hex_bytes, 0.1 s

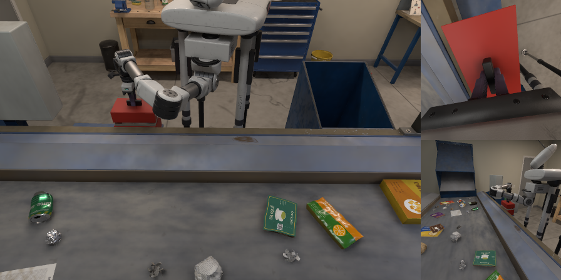R -359 705 1058, 0 100 0, 0 0 100, 16. Base. Camera 1756, 1 67 75, 100 -1 0

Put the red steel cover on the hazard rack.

7F97FF81C800800800FEB800800800
